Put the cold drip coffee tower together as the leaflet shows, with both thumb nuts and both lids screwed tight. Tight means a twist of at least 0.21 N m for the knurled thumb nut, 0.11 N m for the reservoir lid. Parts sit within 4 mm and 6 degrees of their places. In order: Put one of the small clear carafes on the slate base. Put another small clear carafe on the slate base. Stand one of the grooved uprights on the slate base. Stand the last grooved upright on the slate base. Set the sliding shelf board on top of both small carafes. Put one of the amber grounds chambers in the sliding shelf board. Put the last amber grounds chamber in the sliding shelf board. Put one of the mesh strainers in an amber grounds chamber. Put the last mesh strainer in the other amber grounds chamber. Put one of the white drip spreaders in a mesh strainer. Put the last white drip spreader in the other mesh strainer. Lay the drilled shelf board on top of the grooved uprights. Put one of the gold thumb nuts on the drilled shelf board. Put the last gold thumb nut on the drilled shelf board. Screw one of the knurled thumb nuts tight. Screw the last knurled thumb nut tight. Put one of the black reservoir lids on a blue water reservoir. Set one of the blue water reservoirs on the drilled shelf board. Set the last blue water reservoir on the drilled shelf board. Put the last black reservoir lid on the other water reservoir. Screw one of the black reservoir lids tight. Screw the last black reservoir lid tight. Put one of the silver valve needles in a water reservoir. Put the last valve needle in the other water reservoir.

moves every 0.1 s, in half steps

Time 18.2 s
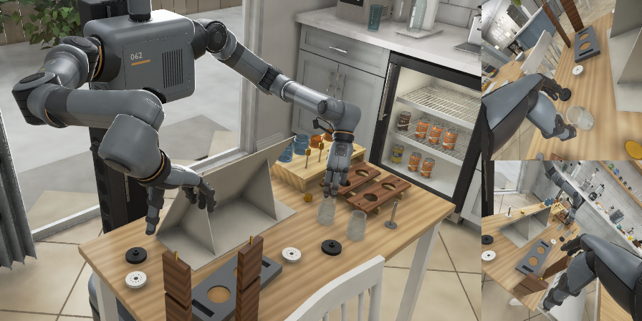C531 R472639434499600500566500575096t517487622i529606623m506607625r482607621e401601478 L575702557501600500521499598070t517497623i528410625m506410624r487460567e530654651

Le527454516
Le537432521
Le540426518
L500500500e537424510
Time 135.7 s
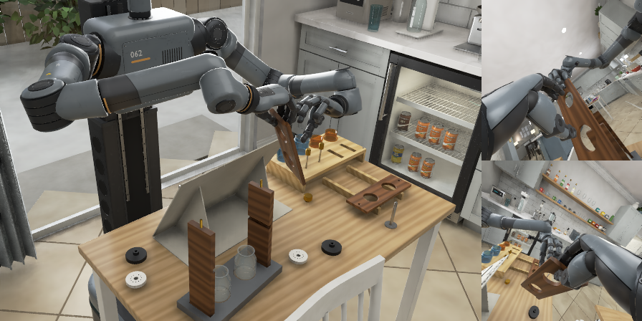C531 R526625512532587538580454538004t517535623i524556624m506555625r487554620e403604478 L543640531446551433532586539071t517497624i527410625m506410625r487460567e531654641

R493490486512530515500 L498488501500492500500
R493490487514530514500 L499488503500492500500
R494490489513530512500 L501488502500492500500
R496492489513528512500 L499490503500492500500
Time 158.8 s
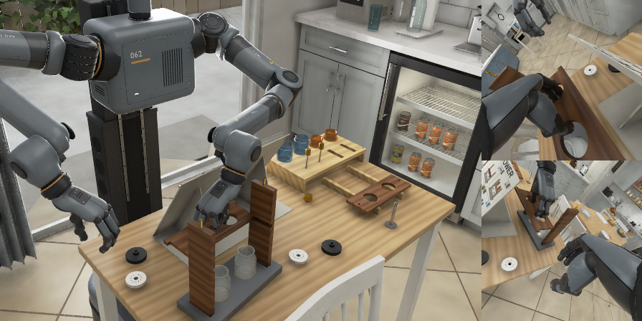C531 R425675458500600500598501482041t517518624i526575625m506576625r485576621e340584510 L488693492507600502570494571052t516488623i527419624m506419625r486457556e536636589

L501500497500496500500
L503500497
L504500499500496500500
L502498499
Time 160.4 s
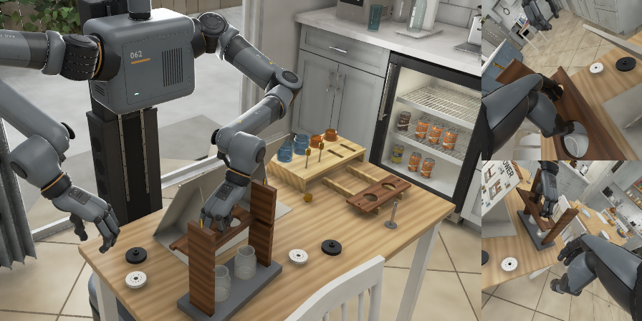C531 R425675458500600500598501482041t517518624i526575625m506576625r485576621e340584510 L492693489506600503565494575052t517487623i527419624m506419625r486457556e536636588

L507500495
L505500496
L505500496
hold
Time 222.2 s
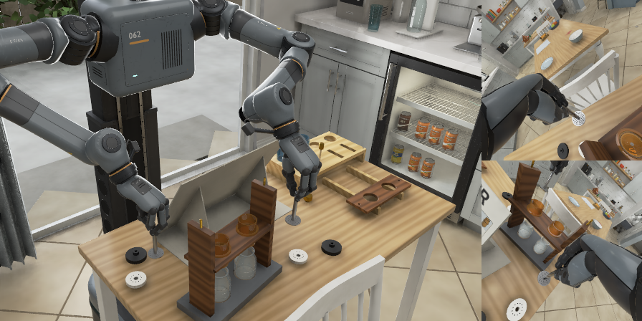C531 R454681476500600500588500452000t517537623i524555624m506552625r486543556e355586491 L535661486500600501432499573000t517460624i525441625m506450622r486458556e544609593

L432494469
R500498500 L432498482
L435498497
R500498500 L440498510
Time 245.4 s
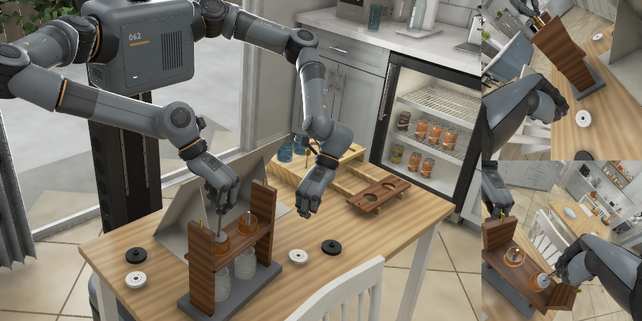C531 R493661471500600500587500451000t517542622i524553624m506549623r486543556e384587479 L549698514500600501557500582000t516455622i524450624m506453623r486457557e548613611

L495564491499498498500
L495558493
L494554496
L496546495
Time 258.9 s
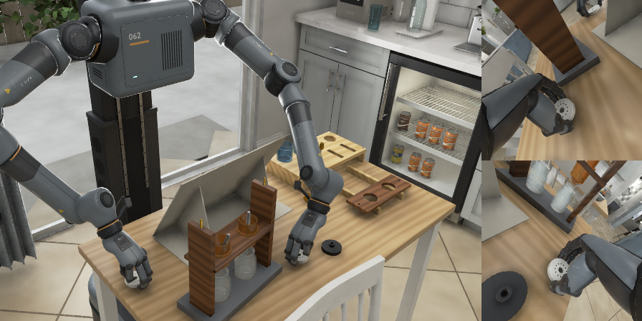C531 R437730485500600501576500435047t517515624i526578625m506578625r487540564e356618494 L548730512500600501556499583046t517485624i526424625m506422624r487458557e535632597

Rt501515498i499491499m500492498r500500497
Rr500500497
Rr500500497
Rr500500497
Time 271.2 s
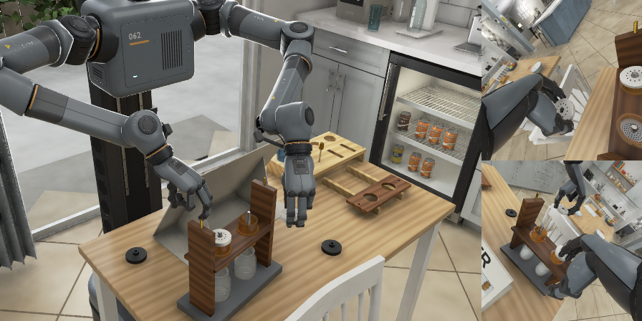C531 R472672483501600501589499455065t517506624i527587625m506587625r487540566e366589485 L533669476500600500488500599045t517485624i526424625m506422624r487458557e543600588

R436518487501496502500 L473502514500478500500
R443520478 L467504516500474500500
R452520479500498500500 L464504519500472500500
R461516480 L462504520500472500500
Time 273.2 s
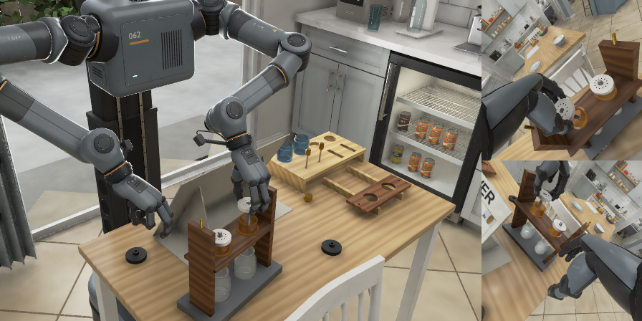C531 R452679475501600501591500458065t517506624i527587625m506587625r487540566e353584493 L509672491501600500439500579045t516485624i526424625m506422625r486457557e541608587

hold
hold
L501504497499498504500
L501508497
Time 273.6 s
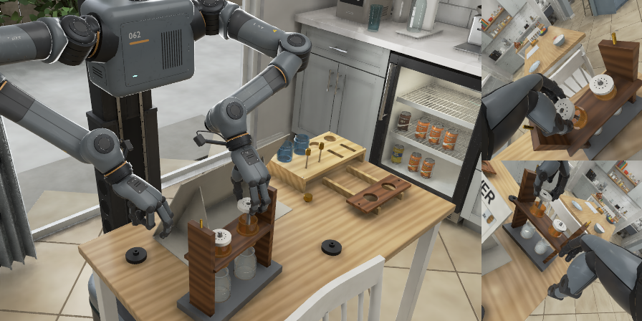C531 R452679475501600501591500458065t517506624i527587625m506587625r487540566e353584493 L509673491499600500438500579045t516485624i526424625m506422625r486457557e541609588

L501510497
L500508500501500502500t503485498
L500508500
L501508502
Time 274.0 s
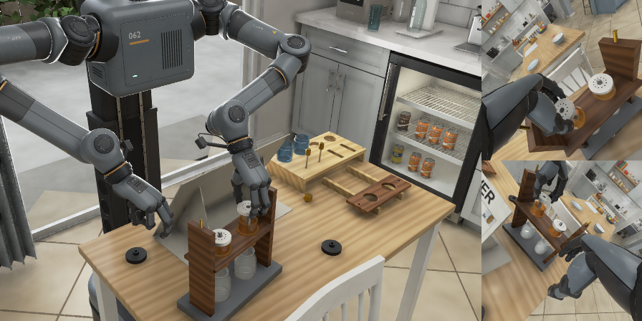C531 R452679475501600501591500458065t517506624i527587625m506587625r487540566e353584493 L509675491498600501438498579045t518485624i526424625m506422625r486457557e541610588

L501510502
L500510500
L500510500
L500508500
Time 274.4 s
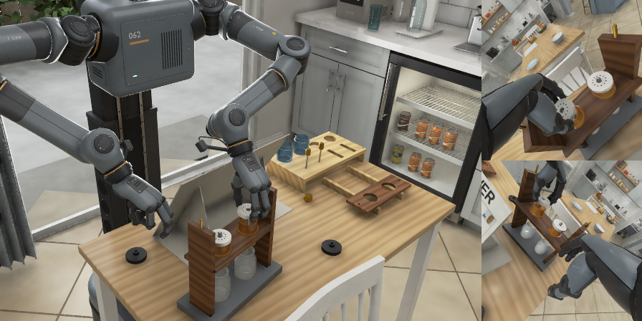C531 R452679475501600501591500458065t517506624i527587625m506587625r487540566e353584493 L509677491498600501438498579045t518485624i526424625m506422625r486457557e541611588

L499508498
L499508496
L499510496t500485498
L499508498
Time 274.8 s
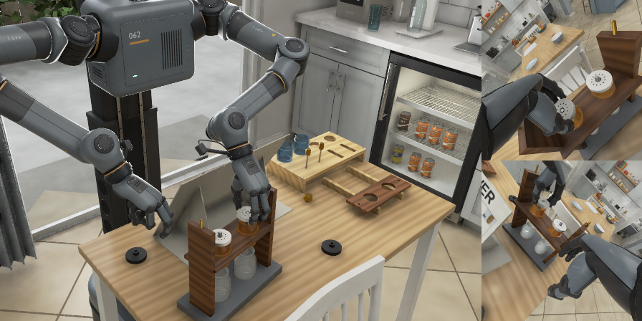C531 R452679475501600501591500458065t517506624i527587625m506587625r487540566e353584493 L509679490498600501438498579045t518485624i526424625m506422625r486457557e540612587

L500508500
L500510500
L500510500
L500508500
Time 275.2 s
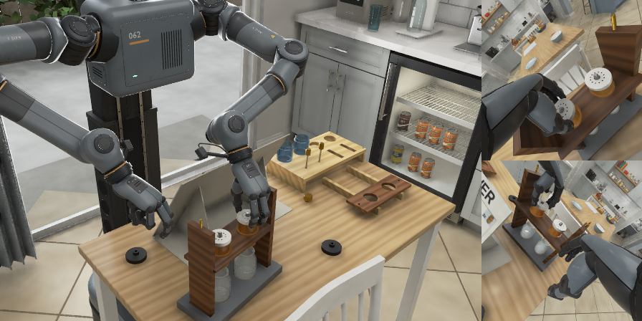C531 R452679475501600501591500458065t517506624i527587625m506587625r487540566e353584493 L509681490498600501438498579045t517485624i526424625m506422625r486457557e539613587

L500508500
L501508502
L501506502
L500500500
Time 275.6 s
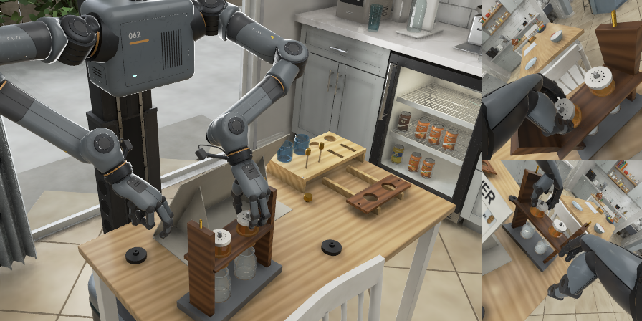C531 R452679475501600501591500458065t517506624i527587625m506587625r487540566e353584493 L509682490498600500438499579045t517485624i526424625m506422625r486457557e539614587

hold
hold
hold
hold
hold
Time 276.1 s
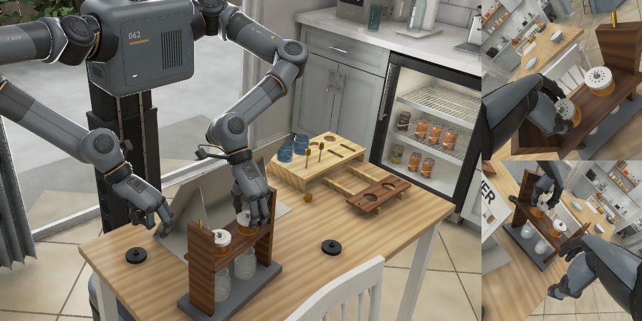C531 R452679475501600501591500458065t517506624i527587625m506587625r487540566e353584493 L509682490498600500438498579045t517485624i526424625m506422625r486457557e539614587

Lt501489498i500505499m500505499
Lt500497500i500501500m500502500
Lt500501500i500499500m500499500
Lt500501500i500498500m500498500
Lt500501500i500498500m500498500
Lt500502500i500497500m500497500
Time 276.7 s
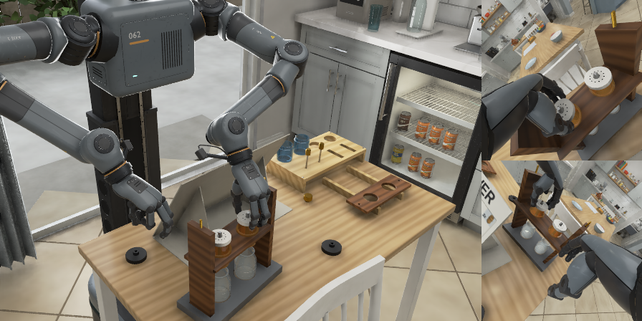C531 R452679475501600501591500458065t517506624i527587625m506587625r487540566e353584493 L509682490498600500438498579050t517487624i526422625m506420625r486457557e539614587

Lt500506500i501493500m500494500r500501502
Lt500510500i501489500m500490500r500501505
Lt500508500m500493500r500501505
Lt500504500r500501506
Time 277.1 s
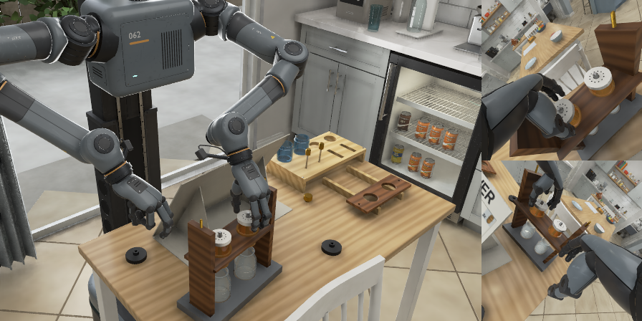C531 R452679475501600501591500458065t517506624i527587625m506587625r487540566e353584493 L509682490498600501438498579068t517496624i527412625m506411625r487458561e539614587

Lr500501505
Lr500501504
hold
hold
L501498502
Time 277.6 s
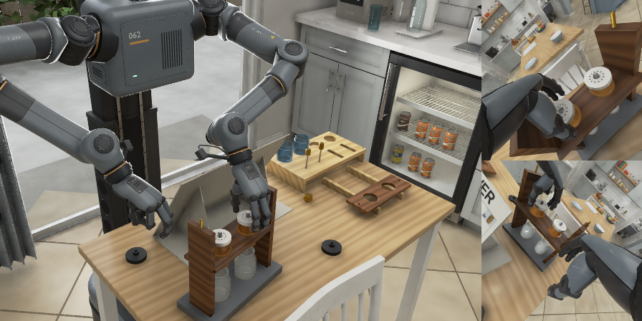C531 R452679475501600501591500458065t517506624i527587625m506587625r487540566e353584493 L509682490498600500438498579069t516497624i527410625m506411625r487460566e539614587

L501492502
L501484502
L501472502
L502462499
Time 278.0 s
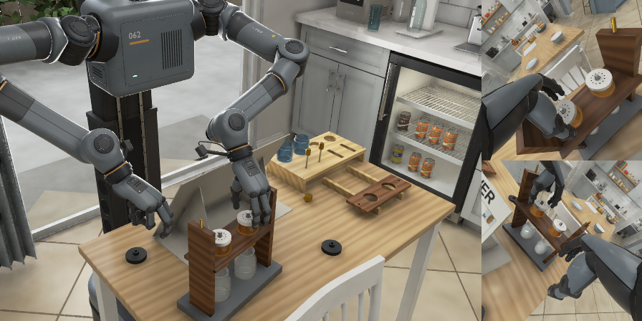C531 R452679475501600501591500458065t517506624i527587625m506587625r487540566e353584493 L509679490498600500438498579069t516497624i527410625m506411625r487460566e540612588

L508454493
L520454484499498498500
L540470469499496498500
L559490456500494500500e493486481
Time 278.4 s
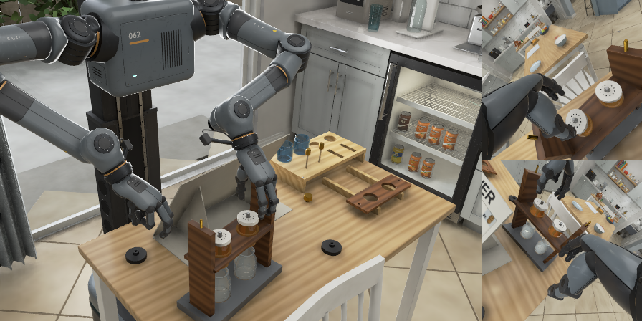C531 R452679475501600501591500458065t517506624i527587625m506587625r487540566e353584493 L513670487499600500437499578069t516497624i527410625m506411625r487460566e541609587

L569502450500492500500
L576506456499490498500
L583510482499486498500
L584514511499482498500e510500516
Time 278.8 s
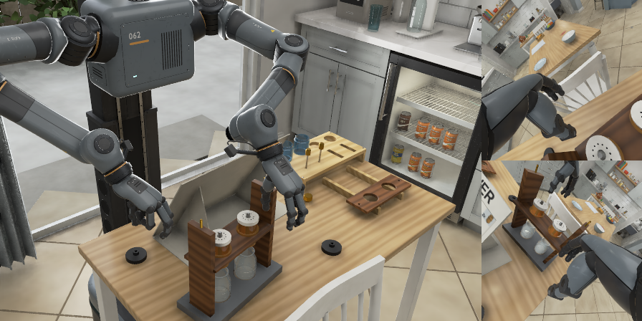C531 R452679475500600501591500458065t517506624i527587625m506587625r487540566e353584493 L529671478499600500431499573069t516497624i527410625m506411625r487460566e539608583

L580518542499478498500
L569522558497478499500
L562526567500478500500
L559528571500478500500e523502553
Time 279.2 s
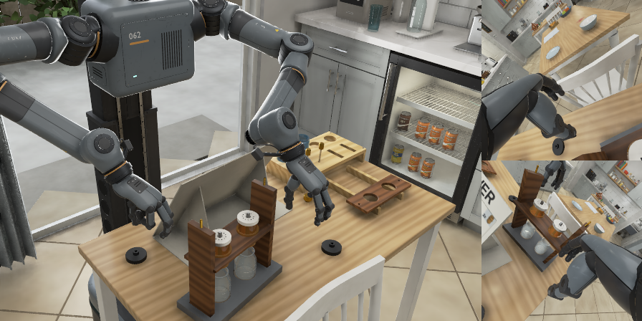C531 R452679475501600501591500458065t517506624i527587625m506587625r487540566e353584493 L545676490500600500420500561069t516497624i527410625m506411625r487460566e544609593

L556526569500478500500
L556524569500478500500
L559524571500478500500
L559524572502478499500e513498550
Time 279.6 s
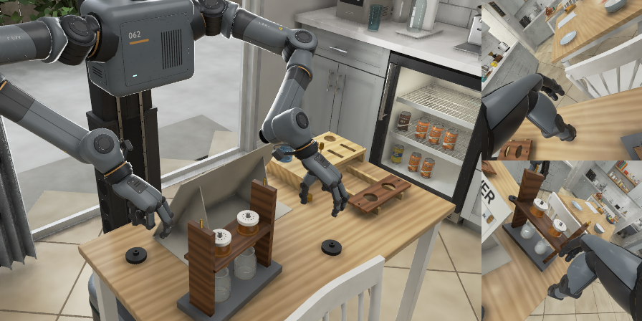C531 R452679475501600501591500458065t517506624i527587625m506587625r487540566e353584493 L558681505500600499411500546069t516497624i527410625m506411625r487460566e548610605

L559522571502478499500
L560522568500478500500
L561524570500478500500
L559524571500478500500e506496542
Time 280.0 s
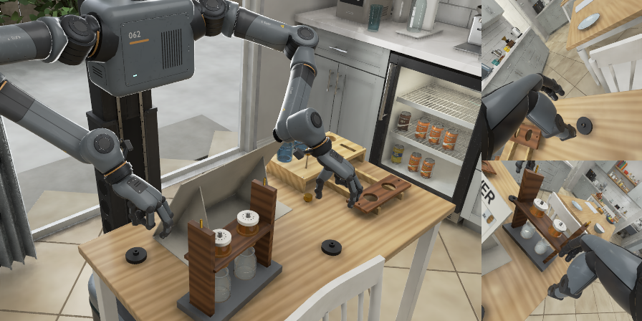C531 R452679475501600501591500458065t517506624i527587625m506587625r487540566e353584493 L570686520500600500405500531069t516497624i527410625m506411625r487460566e549610615

L561524570500476500500
L561524570500476500500
L562524569500474500500
L561524572501474502500e500496530
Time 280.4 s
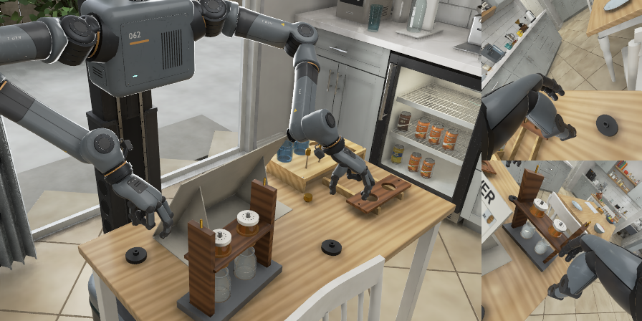C531 R452679475501600501591500458065t517506624i527587625m506587625r487540566e353584493 L584692535500600499401500513069t516497624i527410625m506411625r487460566e550610624

L559524572501472502500
L556522569500472500500
L555522572500470500500
L554520570500468500500
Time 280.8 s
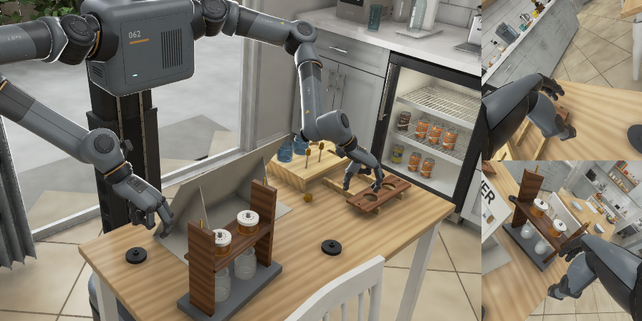C531 R452679475501600501591500458065t517506624i527587625m506587625r487540566e353584493 L596697550499600499400499492069t516497624i527410625m506411625r487460566e550610629

L552524571501466502500e500502511
L550522565500468500500
L548522559500468500500
L545524556501468502500
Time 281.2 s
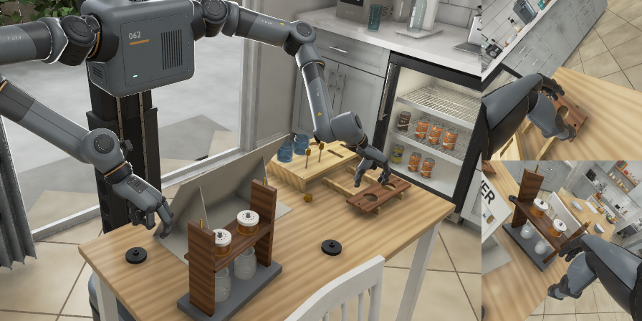C531 R452679475500600501591500458065t517506624i527587625m506587625r487540566e353584493 L607702565498600498405498468069t516497624i527410625m506411625r487460566e549611631

L545522554501468502500
L544518552500470500500
L541518549500472500500e498510488
L535520545500476500500
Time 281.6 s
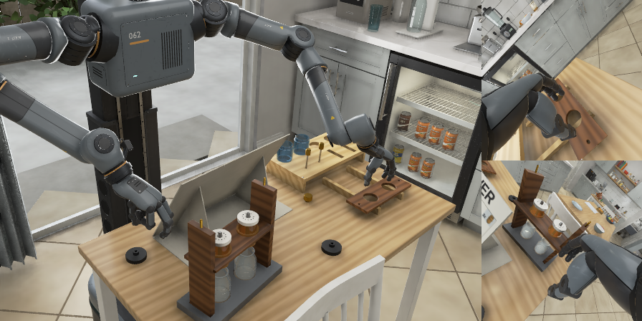C531 R452679475501600501591500458065t517506624i527587625m506587625r487540566e353584493 L616706576497600498415496447069t516497624i527410625m506411625r487460566e549615629

L534520541500478500500
L530524538500482500500
L526524531500488500500
L517528524500492500500
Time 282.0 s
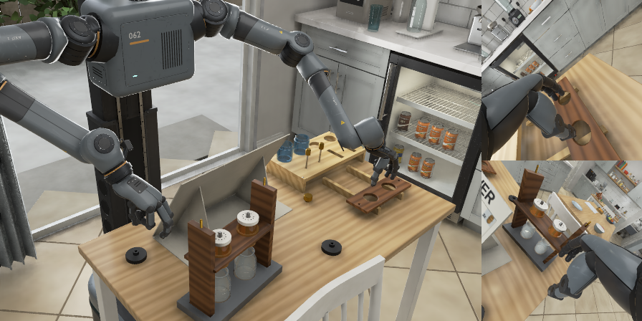C531 R452679475501600501591500458065t517506624i527587625m506587625r487540566e353584493 L623711584497600497423496436069t516497624i527410625m506411625r487460566e547619626

L510528516
L506524511
L503518508
L502512506
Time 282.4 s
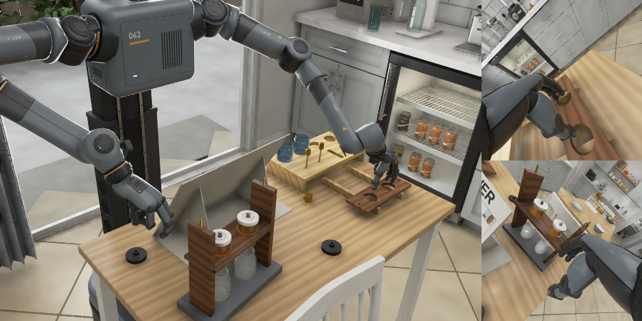C531 R452679475500600501591500458065t517506624i527587625m506587625r487540566e353584493 L625717587497600497424496435069t516497624i527410625m506411625r487460566e546622623

hold
hold
hold
hold
L502502499
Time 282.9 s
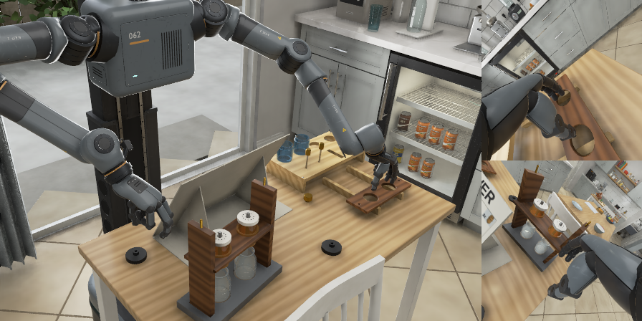C531 R452679475501600501591500458065t517506624i527587625m506587625r487540566e353584493 L625717587497600497424496435069t516497624i527410625m506411625r487460566e546623623

L502506499
L500510500
L500510500
L500510500
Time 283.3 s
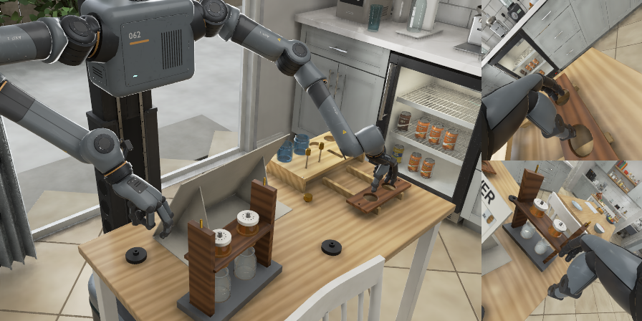C531 R452679475500600501591500458065t517506624i527587625m506587625r487540566e353584493 L625719587497600497424496435069t516497624i527410625m506411625r487460566e545624622

L499510498
L499512498
L500510500
L500512500
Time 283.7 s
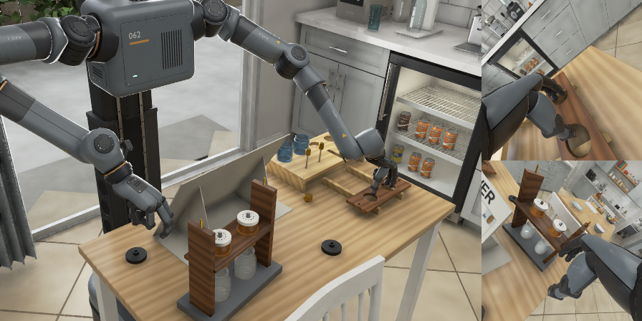C531 R452679475501600501591500458065t517506624i527587625m506587625r487540566e353584493 L625721587497600497424496435069t516497624i527410625m506411625r487460566e544626620

L501510502
L500510500
L500512500
L500512500
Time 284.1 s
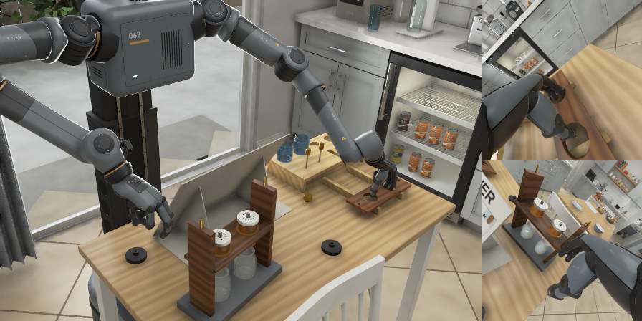C531 R452679475501600501591500458065t517506624i527587625m506587625r487540566e353584493 L625724587497600497424496435069t516497624i527410625m506411625r487460566e543628617

L501510502
L500508500
L500506500
hold
